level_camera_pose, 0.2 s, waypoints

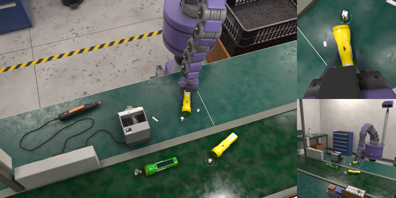R 191 1355 854, -4 95 -30, -99 0 13, 58. Base. Camera 1385, -1 85 53, 100 1 0
R548839463496595470401500513058 B500500500

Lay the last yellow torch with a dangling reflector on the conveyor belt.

R548842463496595469401500513058
